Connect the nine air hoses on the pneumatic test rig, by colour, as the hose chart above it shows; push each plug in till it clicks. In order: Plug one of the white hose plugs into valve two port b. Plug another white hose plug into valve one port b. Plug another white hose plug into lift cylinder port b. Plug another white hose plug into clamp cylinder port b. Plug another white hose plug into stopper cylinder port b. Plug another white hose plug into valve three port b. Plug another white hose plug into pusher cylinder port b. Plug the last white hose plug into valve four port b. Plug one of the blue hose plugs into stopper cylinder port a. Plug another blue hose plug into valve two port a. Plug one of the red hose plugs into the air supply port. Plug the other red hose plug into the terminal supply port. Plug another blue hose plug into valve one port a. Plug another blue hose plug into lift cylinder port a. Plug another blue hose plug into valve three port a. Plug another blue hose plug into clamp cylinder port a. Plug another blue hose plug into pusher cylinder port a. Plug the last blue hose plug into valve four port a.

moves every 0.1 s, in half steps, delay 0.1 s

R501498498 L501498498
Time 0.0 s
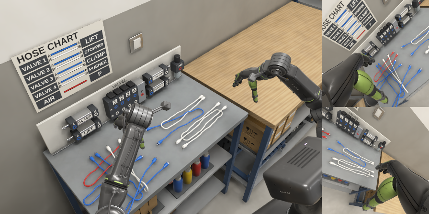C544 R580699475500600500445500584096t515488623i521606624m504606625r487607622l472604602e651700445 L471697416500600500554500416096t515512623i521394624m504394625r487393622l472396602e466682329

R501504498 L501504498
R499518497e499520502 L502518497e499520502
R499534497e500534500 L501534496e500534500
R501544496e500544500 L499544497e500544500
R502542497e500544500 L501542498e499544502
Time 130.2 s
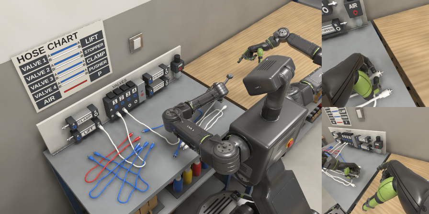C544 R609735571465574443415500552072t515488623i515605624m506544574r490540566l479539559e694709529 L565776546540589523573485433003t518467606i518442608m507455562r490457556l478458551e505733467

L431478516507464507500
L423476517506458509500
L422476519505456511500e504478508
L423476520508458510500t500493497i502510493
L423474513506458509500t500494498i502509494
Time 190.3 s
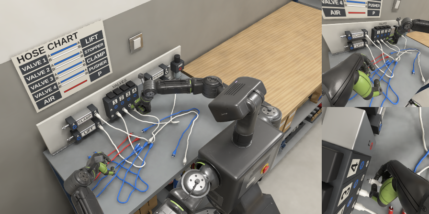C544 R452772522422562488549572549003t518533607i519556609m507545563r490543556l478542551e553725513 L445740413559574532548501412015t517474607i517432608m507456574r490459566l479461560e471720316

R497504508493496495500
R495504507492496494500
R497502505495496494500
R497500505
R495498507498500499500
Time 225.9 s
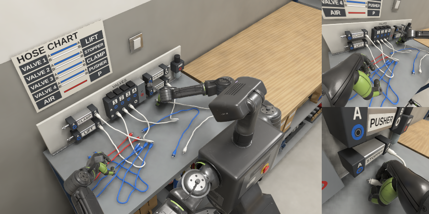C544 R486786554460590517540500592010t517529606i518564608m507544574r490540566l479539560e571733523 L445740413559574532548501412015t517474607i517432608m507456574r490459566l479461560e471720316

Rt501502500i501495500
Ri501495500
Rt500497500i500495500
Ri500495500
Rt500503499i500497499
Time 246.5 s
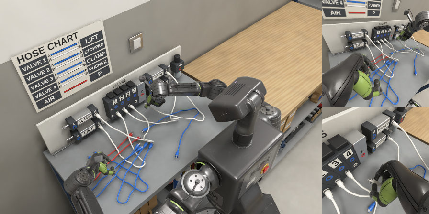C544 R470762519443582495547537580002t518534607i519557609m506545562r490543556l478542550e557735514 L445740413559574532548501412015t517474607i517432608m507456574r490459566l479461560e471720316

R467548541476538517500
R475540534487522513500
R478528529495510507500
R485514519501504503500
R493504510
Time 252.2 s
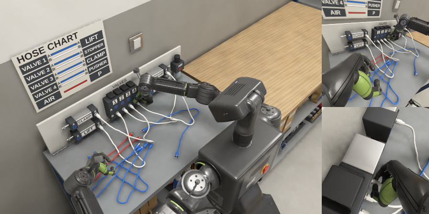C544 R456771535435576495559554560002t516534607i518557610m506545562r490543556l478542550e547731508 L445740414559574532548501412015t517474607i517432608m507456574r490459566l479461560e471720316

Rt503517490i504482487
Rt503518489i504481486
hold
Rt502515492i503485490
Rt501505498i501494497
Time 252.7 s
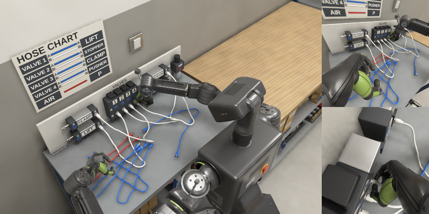C544 R456771534434575497559554560002t517534607i519557610m506545562r490543556l478542550e548732508 L445740413559574532548501412015t517474607i517432608m507456574r490459566l479461560e471720316

Rt500499500i500501500
Rt500496501i499503500
Rt500494501i499505500
Rt499490500i498513498m500499505r500498504l501498504
Rt500493500i499510498m500499506r500499504l500499503
Rt500499498i499505498m500500506r500498507l501498506
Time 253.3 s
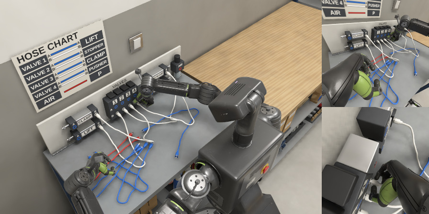C544 R457771534434575497559554560015t516525608i517566609m506544565r490542558l478541552e548732508 L445740413559574532548501412015t517474607i517432608m507456574r490459566l479461560e471720316

Rt501502499i500500499m500500506l500499502
R502498501m500500506r500500504l501498503
R503496499i500499500r500500502l501499503
R505492496t500501500r500500502
R512486496m500500501
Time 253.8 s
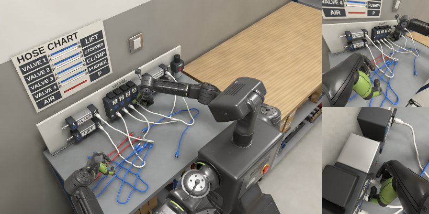C544 R457771534434575497559554560015t517526607i517568608m506544573r490541564l479539558e548732508 L445740413559574532548501412015t517474607i517432608m507456574r490459566l479461560e471720316

R523472491r500500502l500500501
R535458488500496500500r500499501
R547444488502484497500
R557432491505472493500
R567424495507458490500e555466543
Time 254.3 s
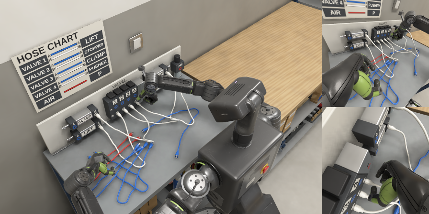C544 R465761531435576493555552565014t517527607i517568608m506544574r490540566l479538559e557730516 L445740413559574532548501412015t517474607i517432608m507456574r490459566l479461560e471720316

R577420502509444487500
R582424508513436485500
R584430509513432485500
R585446507515430486500
R586468506518430488500
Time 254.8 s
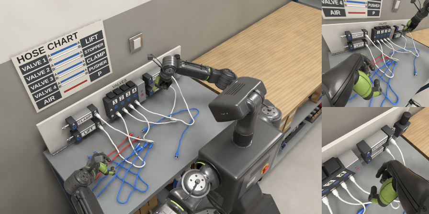C544 R487742532455585472517539591014t517527607i517568608m506544574r490540566l479538559e577721527 L445740413559574532548501412015t517474607i517432608m507456574r490459566l479461560e471720316

R588498502518430491500
R588524502519430494500
R591540502519428496500e612520509
R589544501520428499500
R592544500521428502500
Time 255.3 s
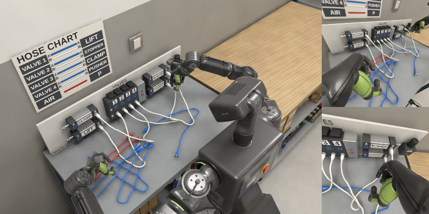C544 R512746533482593468457522587014t517527607i517568608m506544574r490540566l479538559e606726530 L445740413559574532548501412015t517474607i517432608m507456574r490459566l479461560e471720316

R592544500521430505500
R589548501520432506500
R585552500517434507500
R570554500514444507500
R559554499513454506500
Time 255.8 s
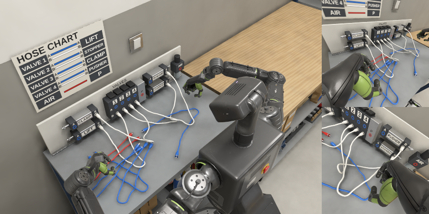C544 R535760533495598479412505547014t517527607i517568608m506544574r490540566l479538559e636728523 L445740413559574532548501412015t517474607i517432608m507456574r490459566l479461560e471720316

R539540500508470506500
R522524500503484502500
R509510501502492501500
hold
R500500500
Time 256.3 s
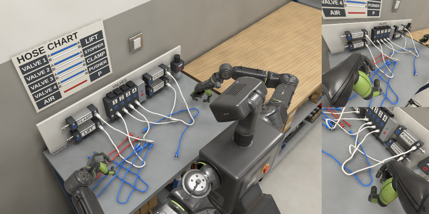C544 R543768533495599484404500528014t517527607i517568608m506544574r490540566l479538559e642727519 L445740413559574532548501412015t517474607i517432608m507456574r490459566l479461560e471720316

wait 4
R500500500
hold
hold
hold
R498508499501494498500t500501499i500498499
R497522498503488499500t501503499i501496499m500500498r500501498l500501499
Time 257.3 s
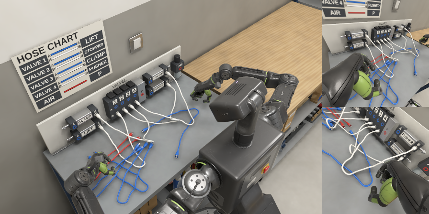C544 R542769533496599484403500526014t517527606i517567608m506544574r490540566l479538559e641728520 L445740413559574532548501412015t517474607i517432608m507456574r490459566l479461560e471720316

R494538498506480499500t500501500i500499500m500500501r500501500l500501501
R494548498506474499500t500503499i500497499m500500499r500500499l500501499
R494552498506474499500t500499500i500499500m500500501r500500501l500500501
R496546499507478500500t500502499i500497499m500500499r500500499l501500499
R498538499506486499500t500499500i500500501m500500501r500500501l501500501
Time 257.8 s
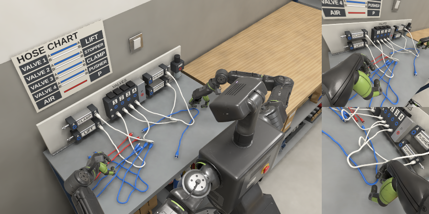C544 R541782533499599489400500505010t517529606i518564607m506543573r490541565l478539559e638733521 L445740413559574532548501412015t517474607i517432608m507456574r490459566l479461560e471720316

R501530498t500502500i500498500m500500499r500500499l501500499
R501520498500498500500t500500501i500499500m500500501r500500501l500500501
R500512500t500502500i500497499m500500499r500500499l500500499
Rt500500501i500500501m500500501r500500501l500500501
Ri500501501
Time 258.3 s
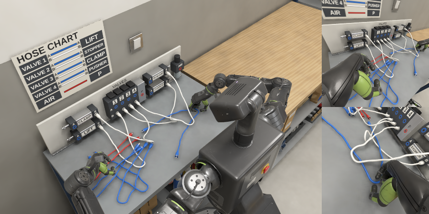C544 R540787533500599489400500502007t517531606i518562607m506543573r490541565l479539559e637735521 L445740413559574532548501412015t517474607i517432608m507456574r490459566l479461560e471720316

Rt500504501i500496501
hold
Rt500504500i500495500
Rt500503500i500495500
Ri500495500
Rt500502500i500495500
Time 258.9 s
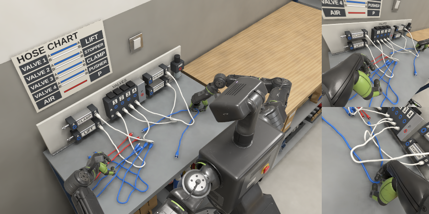C544 R540787533500599489400500502000t517535607i518557608m506543574r490541566l479539560e637735521 L445740413559574532548501412015t517474607i517432608m507456574r490459566l479461560e471720316

Rt500497500i500495500
Ri501495500
Ri501495499
Ri501495499
Rt500502499i500498499
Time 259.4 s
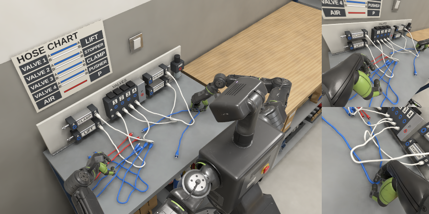C544 R540787533500599489400500502000t518533606i520551608m506543574r490541566l479539560e637735521 L445740413559574532548501412015t517474607i517432608m507456574r490459566l479461560e471720316

R503498499t500505498i500497497m500500497r500500497l500500498
R503494499t500506498
R503486502m500500497r500500497l501500497e502488501
R505480503i501496498m500500497r500500497l501501497
R512474508m500500497r500500497
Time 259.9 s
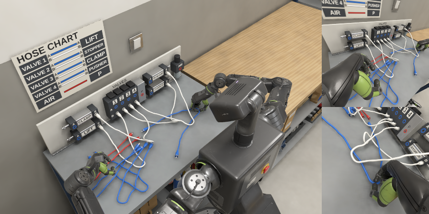C544 R541785533500599489400501502000t518535606i519551608m506543571r490541563l479539557e638733521 L445740413559574532548501412015t517474607i517432608m507456574r490459566l479461560e471720316

R518472512t500503499i501497499m500500497r500500497l500500498
R520474514r500501498l500501498
R516482509l500500499
Rr500501500
R502496501
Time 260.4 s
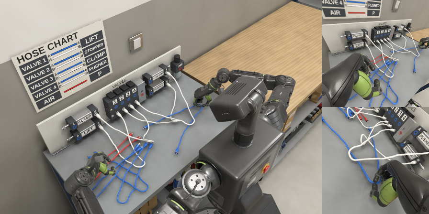C544 R545780536500599489400500502000t518535607i520551608m507543567r490541560l479541554e640730520 L445740413559574532548501412015t517474607i517432608m507456574r490459566l479461560e471720316

Rl500500501
hold
R502498501m500500501
R508498506
R516494511
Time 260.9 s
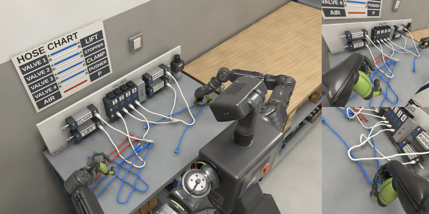C544 R545779536500599489400500502000t518535607i520551608m507543568r490542560l478540555e640730520 L445740413559574532548501412015t517474607i517432608m507456574r490459566l479461560e471720316

R533490523i500496498
R548486533
R561480542
R569476548
R572472547
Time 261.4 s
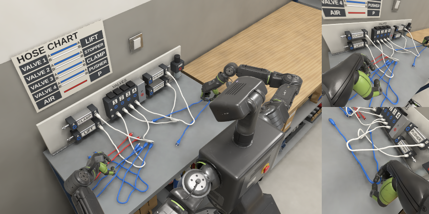C544 R558775546500599489400500502000t518534607i519551608m507543568r490542560l478540555e647725516 L445740413559574532548501412015t517474607i517432608m507456574r490459566l479461560e471720316

R570466543502500501500
R566456538
R562450533503500499500
R562446530506500499500
R560444526506502499500
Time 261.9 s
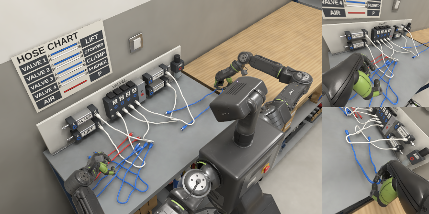C544 R576763557499600492400500502000t518534607i519551608m507543568r490542560l478540555e654718511 L445740413559574532548501412015t517474607i517432608m507456574r490459566l479461560e471720316

R552438519506502499500
R545432509
R532424495503502499500
R523418484503502499500
R517416478504502498500
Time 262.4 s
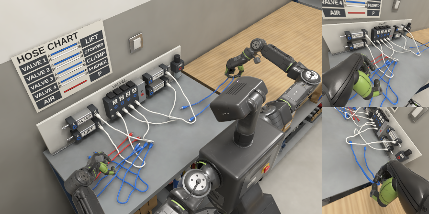C544 R587744558499600496400500504000t518534607i519551608m507543568r490542560l478540555e659713507 L445740413559574532548501412015t517474607i517432608m507456574r490459566l479461560e471720316

R516416477506502499500
R509418472
R503422468501502498500
R493426461
R482428456500498500500t500504498
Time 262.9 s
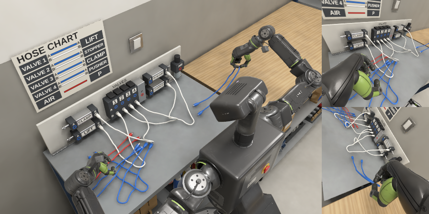C544 R589722550500600500400500506000t518534607i519551608m507543568r490542560l478540555e658713508 L445740413559574532548501412015t517474607i517432608m507456574r490459566l479461560e471720316

R475432451i501496497m500501499
R472432449500498500500t500505498l500500499
R473432450500498500500i501495497m500501498r500500499e447504541 Le498500499
R473432450m500500498r500501498l500501498e440492541
R477436453500498500500e443484536
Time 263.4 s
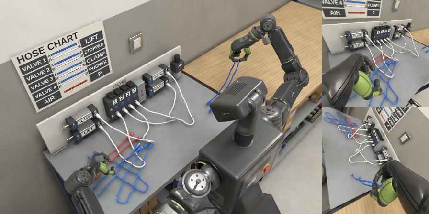C544 R582703536500600500400500504000t518535607i519551608m507544566r490542559l478541554e645715518 L445740413559574532548501412015t517474607i517432608m507456574r490459566l479461560e471720316

R479446459i501496497e461474522
R488462472498498499500l501500500e478476511
R495478487t500504498m500500501r500499501l501499501e489488505
R498490496i500496498
Rm500500502r500499502l500499501
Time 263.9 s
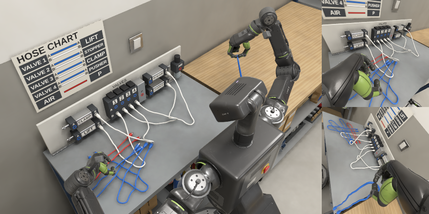C544 R579695530500600500400500503000t518535607i520551608m507544566r490542559l479541554e639710521 L445740413559574532548501412015t517474607i517432608m507456574r490459566l479461560e471720316

R500500500l500500501
hold
hold
hold
hold
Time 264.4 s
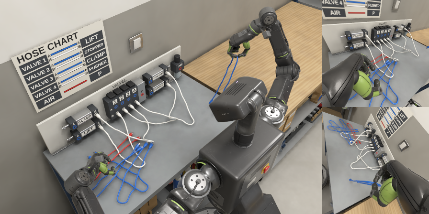C544 R579695530500600500400500503000t517535607i519551609m507544567r490541560l479540555e639710521 L445740413559574532548501412015t517474607i517432608m507456574r490459566l479461560e471720316

hold
hold
hold
hold
hold
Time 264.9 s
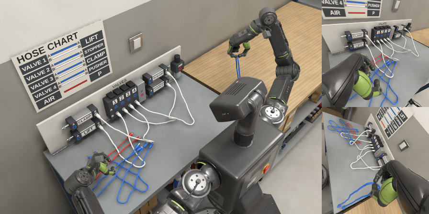C544 R579695530500600500400500503000t517535607i519551609m507544567r490541560l479540555e639710521 L445740413559574532548501412015t517474607i517432608m507456574r490459566l479461560e471720316

hold
hold
hold
hold
hold
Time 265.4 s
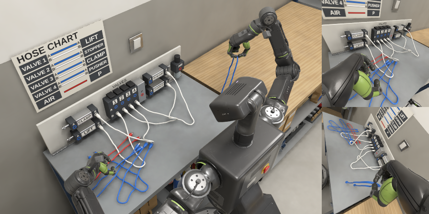C544 R579695530500600500400500503000t517535607i519551609m507544567r490541560l479540555e639710521 L445740413559574532548501412015t517474607i517432608m507456574r490459566l479461560e471720316

hold
hold
hold
hold
hold
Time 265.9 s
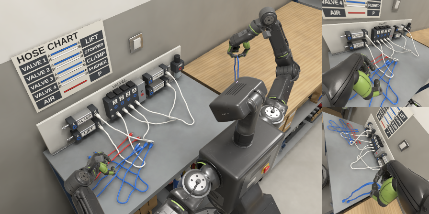C544 R579695530500600500400500503000t517535607i519551609m507544567r490541560l479540555e639710521 L445740413559574532548501412015t517474607i517432608m507456574r490459566l479461560e471720316

hold
hold
hold
hold
hold
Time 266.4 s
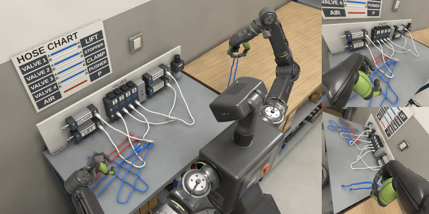C544 R579695530500600500400500503000t517535607i519551609m507544567r490541560l479540555e639710521 L445740413559574532548501412015t517474607i517432608m507456574r490459566l479461560e471720316

hold
hold
hold
hold
hold
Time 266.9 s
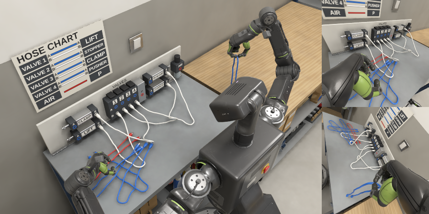C544 R579695530500600500400500503000t517535607i519551609m507544567r490541560l479540555e639710521 L445740413559574532548501412015t517474607i517432608m507456574r490459566l479461560e471720316

hold
hold
hold
hold
hold
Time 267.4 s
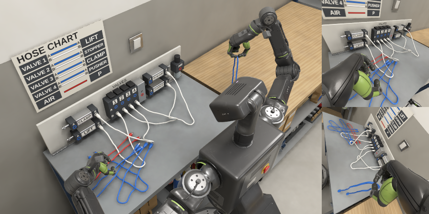C544 R579695530500600500400500503000t517535607i519551609m507544567r490541560l479540555e639710521 L445740413559574532548501412015t517474607i517432608m507456574r490459566l479461560e471720316

hold
hold
hold
hold
hold
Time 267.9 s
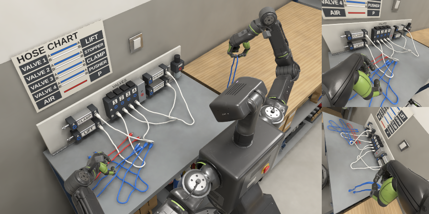C544 R579695530500600500400500503000t517535607i519551609m507544567r490541560l479540555e639710521 L445740413559574532548501412015t517474607i517432608m507456574r490459566l479461560e471720316

hold
hold
hold
hold
hold
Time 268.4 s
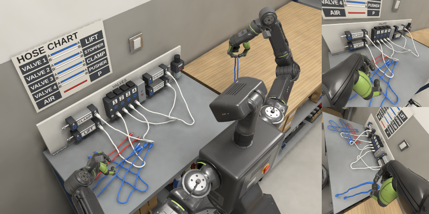C544 R579695530500600500400500503000t517535607i519551609m507544567r490541560l479540555e639710521 L445740413559574532548501412015t517474607i517432608m507456574r490459566l479461560e471720316

hold
hold
hold
hold
hold
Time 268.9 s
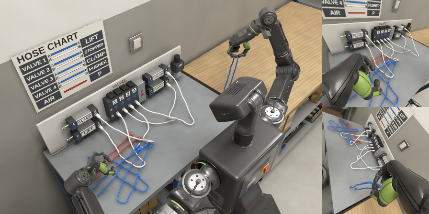C544 R579695530500600500400500503000t517535607i519551609m507544567r490541560l479540555e639710521 L445740413559574532548501412015t517474607i517432608m507456574r490459566l479461560e471720316

hold
hold
hold
hold
hold
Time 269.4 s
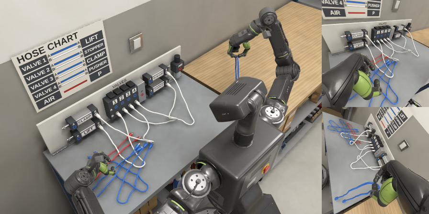C544 R579695530500600500400500503000t517535607i519551609m507544567r490541560l479540555e639710521 L445740413559574532548501412015t517474607i517432608m507456574r490459566l479461560e471720316

hold
hold
hold
hold
hold
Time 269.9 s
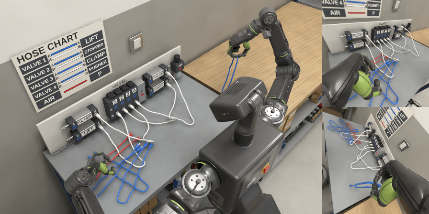C544 R579695530500600500400500503000t517535607i519551609m507544567r490541560l479540555e639710521 L445740413559574532548501412015t517474607i517432608m507456574r490459566l479461560e471720316

hold
hold
hold
hold
hold
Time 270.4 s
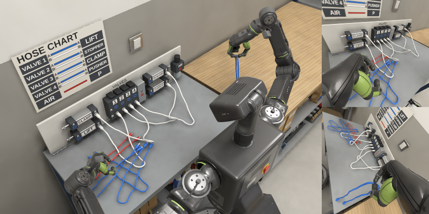C544 R579695530500600500400500503000t517535607i519551609m507544567r490541560l479540555e639710521 L445740413559574532548501412015t517474607i517432608m507456574r490459566l479461560e471720316

hold
hold
hold
hold
hold
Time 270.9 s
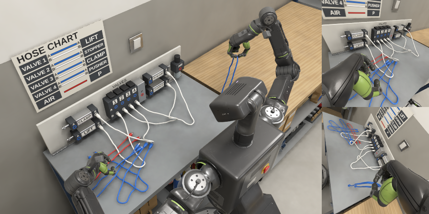C544 R579695530500600500400500503000t517535607i519551609m507544567r490541560l479540555e639710521 L445740413559574532548501412015t517474607i517432608m507456574r490459566l479461560e471720316

hold
hold
hold
hold
hold
